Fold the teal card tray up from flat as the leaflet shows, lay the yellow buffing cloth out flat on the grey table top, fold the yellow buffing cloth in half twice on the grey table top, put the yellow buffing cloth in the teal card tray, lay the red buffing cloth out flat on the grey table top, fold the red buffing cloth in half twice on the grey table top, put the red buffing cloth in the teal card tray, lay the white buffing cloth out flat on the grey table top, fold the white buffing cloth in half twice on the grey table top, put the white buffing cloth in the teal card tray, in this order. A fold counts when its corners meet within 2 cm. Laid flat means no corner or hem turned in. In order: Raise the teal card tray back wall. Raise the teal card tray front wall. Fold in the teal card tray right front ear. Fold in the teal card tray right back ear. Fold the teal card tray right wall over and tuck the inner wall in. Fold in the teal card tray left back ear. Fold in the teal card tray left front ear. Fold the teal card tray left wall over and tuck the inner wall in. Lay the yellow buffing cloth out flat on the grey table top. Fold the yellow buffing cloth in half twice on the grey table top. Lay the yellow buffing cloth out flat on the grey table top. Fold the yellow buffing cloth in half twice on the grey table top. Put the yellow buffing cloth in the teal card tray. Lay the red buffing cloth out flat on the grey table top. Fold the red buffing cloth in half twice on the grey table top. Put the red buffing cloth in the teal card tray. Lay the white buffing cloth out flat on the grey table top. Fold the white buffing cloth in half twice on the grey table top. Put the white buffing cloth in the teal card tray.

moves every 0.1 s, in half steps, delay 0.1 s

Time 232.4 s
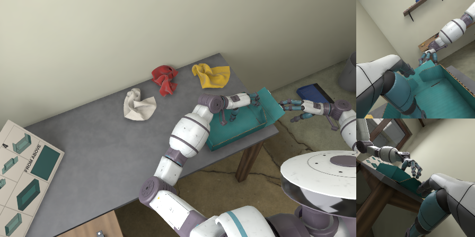C559 R625825452424564511436424511119t521486652i530630653m506631655e703783342 L566801443535592516417539459119t521516651i530370653m506367653e465780332

R488502497 L512516505t500510494i500491494m500492494
R490498497 L504512502t500511493i500489492m500490493
L500506500t501511493i500489492m500489492
Lt500511493i500489491m500489492
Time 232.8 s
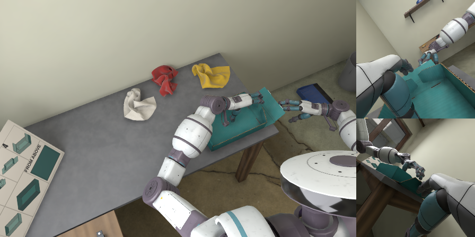C559 R623825451424564511436423511119t521486652i530630653m506631655e703783342 L568803444537591517418541460119t522527644i530358645m506357646e468782333

Lt500509492i500489491m500489491
L500502500t499510490i500489491m500490491
Lt500508491i500491492m500492492
Lt500505495
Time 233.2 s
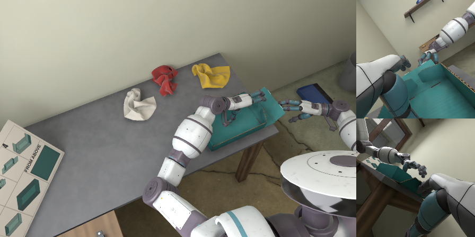C559 R623825451424564511437423511119t521486652i530630653m506631655e703783342 L568804444537591517418541460119t521542632i530342632m506342633e468783333

Li500498498
R500500498
hold
hold
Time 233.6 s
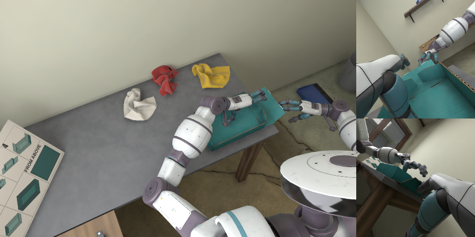C559 R623825451424564511437423511119t521486652i530630653m506631655e703783342 L569804444537591517418541460119t521544630i530340630m506340631e468783333

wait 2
L500504502
L500506502
L500508500
L500508500
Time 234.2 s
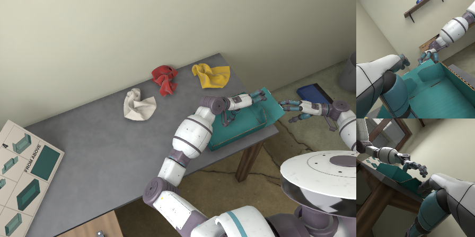C559 R623825451424564511436423511119t521486652i530630653m506631655e703783342 L569805444537591517418541460119t521544630i530340630m506340631e468783332

L500508500
L500508500
L500508500
L500508500
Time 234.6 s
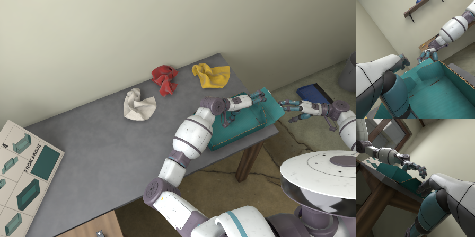C559 R623825451424564511436423511119t521486652i530630653m506631655e703783342 L569806444537591517418541460119t521544630i530340630m506340631e469783332

L500508500
L500500500
Lt501501499
hold
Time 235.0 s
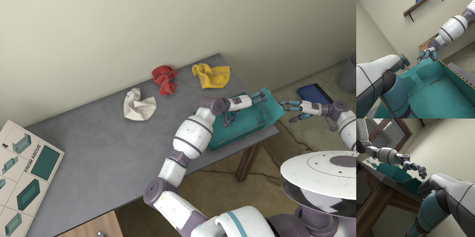C559 R623825451424564511437423511119t521486652i530630653m506631655e703783342 L569806444536592517418540460119t521544630i530340630m506340631e469783332

hold
hold
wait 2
L500506500
L502510500498500502500
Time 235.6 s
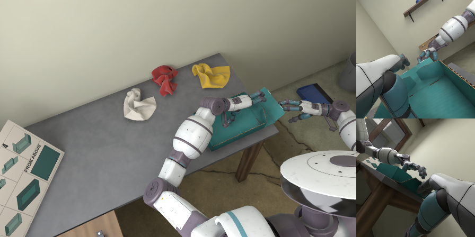C559 R623825451424564511437423511119t521486652i530630653m506631655e703783342 L569806444537592517418540460119t521544630i530340630m506340631e469783332

L504514500497500506500
L504516500497500510500t501501499
L504514500495500510500
L504514500495498510500
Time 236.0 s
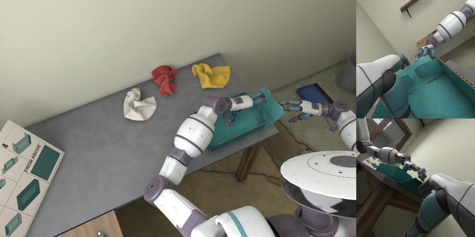C559 R623825451424564512437423511119t521486652i530630653m506631655e703783342 L569808444530594515415534459119t521544630i530340630m506340631e469782334

L502512500495500510500
L502512500497500510500
L502512500497500510500t502502499
L504512500495500510500
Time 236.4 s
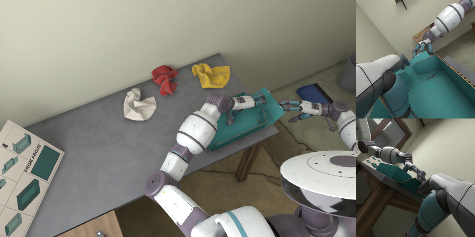C559 R623825451424564511436423511119t521486652i530630653m506631655e703783342 L569811444522597511413525457119t521544630i530340630m506340631e470779338

L504512502495500510500
L502512502495500510500
L502510500495498510500t499500499
L502508500497498506500
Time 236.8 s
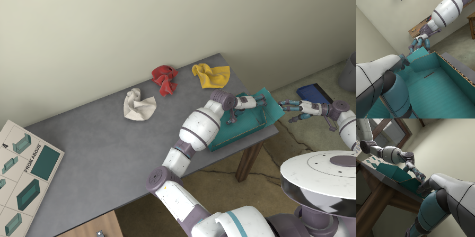C559 R623825451424564511436423511119t521486652i530630653m506631655e703783342 L569813444514599507411515457119t522545630i530340630m506340631e471777342

L502506500500500502500t500500499
hold
L500502500500500500500
hold
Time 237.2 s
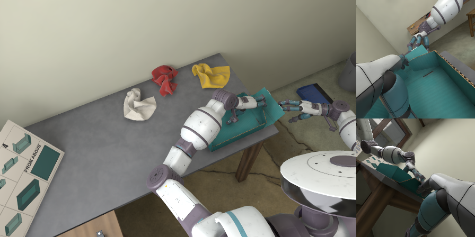C559 R623825451424564511436423511119t521486652i530630653m506631655e703783342 L569814444511599505411512456119t521545629i530340630m506340631e472776343

hold
L502502500t501499500
L502506500
L502508500
L500508500
L500510502
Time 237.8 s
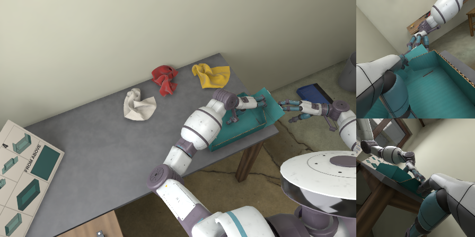C559 R623825451424564512436423511119t521486652i530630653m506631655e703783342 L569814444510599505411512456119t521545629i530340630m506340631e472776343

hold
Lt501499501
L500510500
hold
Lt501498501
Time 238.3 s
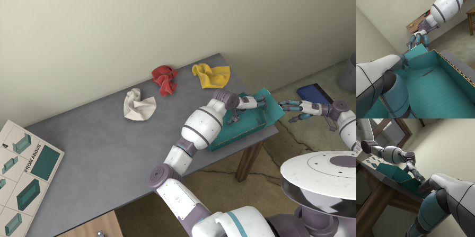C559 R623825451424564512437423511119t521486652i530630653m506631655e703783342 L569815444509599505411510456119t521545629i530340630m506340631e473776344

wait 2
Lt500496502i500502502m500502502
L498508500t500498502i500501501m500500501
L494508497t500495504i500503502m500501501
L492506497t500489508i500507504m500503502
L492504497503500492500m500504502
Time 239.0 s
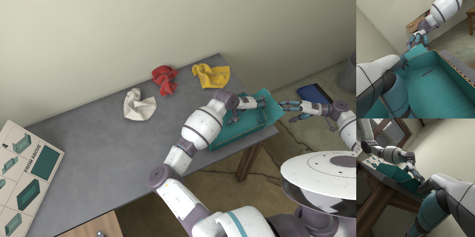C559 R623825451424564512437423511119t521486652i530630653m506631655e703783342 L569815444509600505411510456119t521543631i530344633m506342633e472776344

L492504497t501484511i500509505m500506503
L492506497
L492506497t501485510i500507504m500505502
L494508497t500486509i500505503
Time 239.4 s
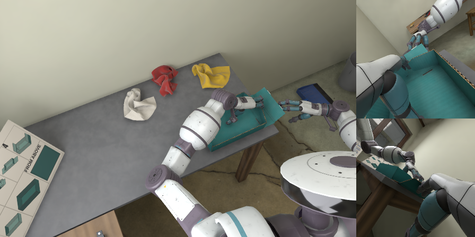C559 R623825451424564512437423511119t521486652i530630653m506631655e703783342 L567814443510599505411511456119t521537635i529353638m506347636e471776343

L494510497t500485509i500505503m500504502
L494512495505502492500t500485509i500505503m500503503
L496512496t500486508
L496512496t500486507i501503502m500502502
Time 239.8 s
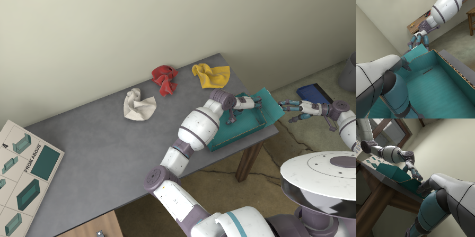C559 R623825451424564512437423510119t521486652i530630653m506631655e703783342 L565812442509599505411511455119t521530641i528359642m506352639e469775342

L496512498503502490500t501487507i501503502m500502502
L496512496t500486507m500503502
L498512496t500483507i501505503m500505503
L496512496505502488500t500482507i501505503m500505503
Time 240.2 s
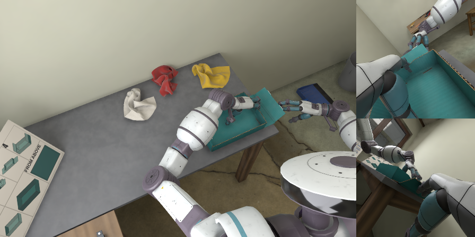C559 R623825451424564512437423511119t521486652i530630653m506631655e703783342 L564812442509599505411510455119t521527644i528362644m506355641e468775341

L494512495t501482506i501505503m500504503
L494512495t501481506i501504503m500504503
Lt501481506i501504503m500504503
Lt501481505i501504502m500504502
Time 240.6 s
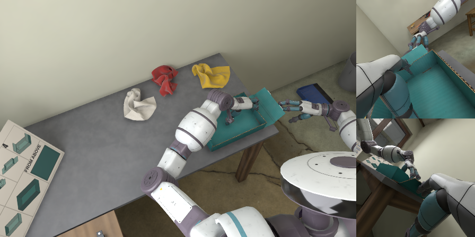C559 R623825451424564512437423510119t521486652i530630653m506631655e703783342 L563811441510599505411511455119t521523646i529368648m506360645e467775340

Lt501480505i501504502m500504502
Lt501479505i500504502m500504502
Lt500479505i500504502m500504502
L504516502t500480505i500504502m500503502
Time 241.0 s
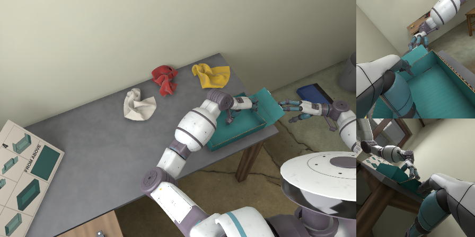C559 R623825451424564512436423510119t521486652i530630653m506631655e703783342 L562810441510599505411511456119t522518648i529373650m506365648e466775340

L504514502t500474507i500509505m500509506
L504514502t500482506i500504504m500506505
L504514500t500486505i500501503m500505504
L504514500t500489504m500503502
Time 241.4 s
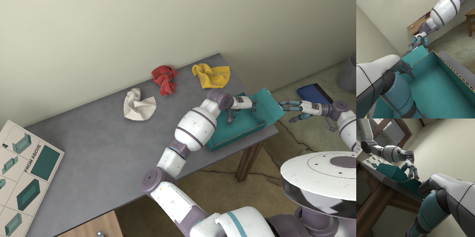C559 R623825451424564512437423511119t521486652i530630653m506631655e703783342 L562810441510599505411511456118t522513651i529377655m506372654e466775340

Lt500492503i500499500m500501501
L502512500t500499500i501493497m500495499
R496498502 Lt499500499i501492497m500494498
R492496501500498500500 Lt499501498i501491496m500495498
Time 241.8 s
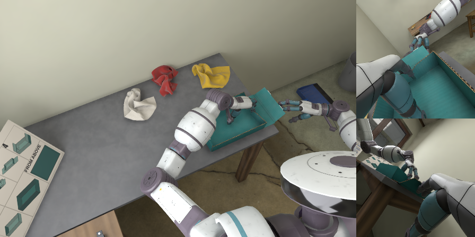C559 R623825451424564512437423511119t521486652i530630653m506631655e703783342 L563809441512599505411513456119t522514652i528376655m506370654e466775340

R484492500500496500500 Lt499501499
R480488502500494500500 Li501492497
R481484506500492500500 Lm500499500
R485480509500490498500 Lt499500500
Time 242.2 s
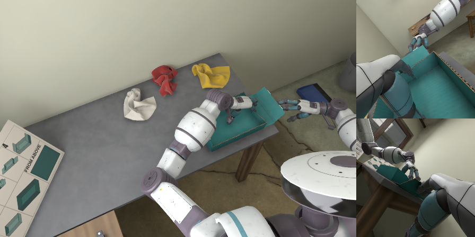C559 R619822451424564509436423508119t521486652i530630653m506630655e702783344 L563809441512599505411513456119t522516650i528373654m506367652e466775340

R489478507500490498500 Lt500501500
R491476507500490498500
R491476507500490498500i501501500
R487474509500488496500
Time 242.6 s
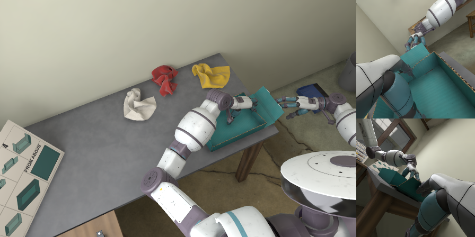C559 R618818452424565504435424503119t521486652i529628654m506630655e701782348 L563810441512599505411513456119t522518650i529372654m506366652e467775340

R485476507498486496500 Li501494497
R485476509500486496500i500502499e494482534
R485478508500486496500i500503499
R485478508499486494500
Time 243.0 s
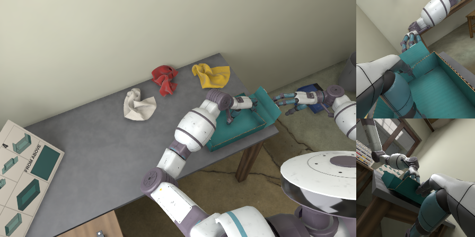C559 R615813453426568497433426497119t522486652i530627654m506630655e700779354 L563810441512599505411513456119t522518650i529372654m506366652e466775340

R483478508499486494500i500504499
R481478510501486494500i500504499
R481482510501486494500
R481482508501486492500
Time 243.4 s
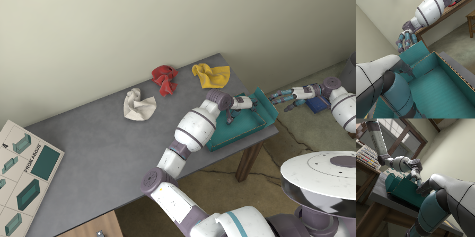C559 R611808455430571489430429489119t521486652i530629654m506630655e696775363 L563810441512599506411513456119t522518650i529372654m506366652e466775340

R479480508501486492500
R479480508501486492500i500503499
R483484508501488494500
R487488505503490494500
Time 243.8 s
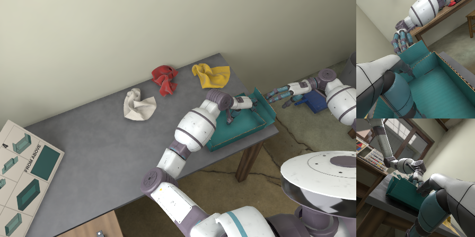C559 R608804456435574483428433481119t521486652i530631653m506630655e692772370 L563810441512599505411513456119t522518650i529372654m506366652e466775340

R494492503i500501499
hold
hold
Ri500499501
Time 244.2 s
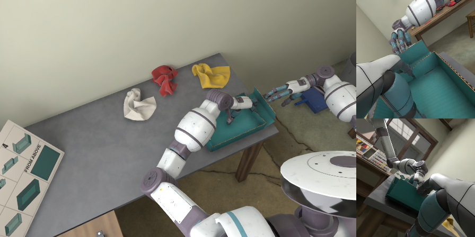C559 R607803456437575482428434479119t521486652i530631653m506630655e692772372 L563810441512599506411513456119t522518650i529372654m506366652e466775340

Ri500496502
Ri500497501
R498502500i500498500
Ri500499500
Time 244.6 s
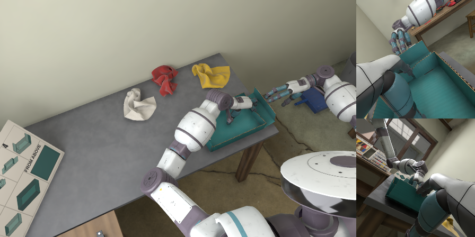C559 R607803456437575482428434479119t521486652i530627654m506630655e692772372 L563810441512599506411513456119t522518650i529372654m506366652e466775340

Ri500498500
Ri500496501
Ri500495502
Ri501495502
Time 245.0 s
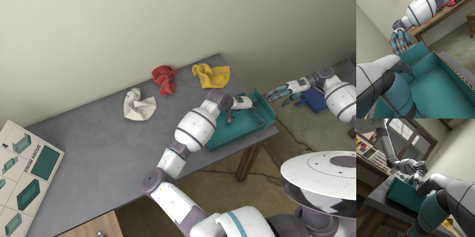C559 R607803456436575482428434479119t521486652i529623655m506630655e692772371 L563810441512599505411513456119t522518650i529372654m506366652e466775340

Ri501497501
Ri501501499
Ri500508498
Ri500509498
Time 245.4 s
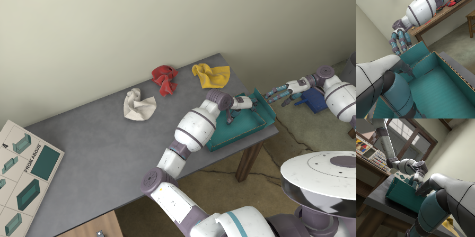C559 R607803456436575482428434479119t521486652i530622656m506630655e692772371 L563810441512599506411513456119t522518650i529372654m506366652e466775340

Ri499507498
Ri500504499
Ri500504499
R500504502i500504499
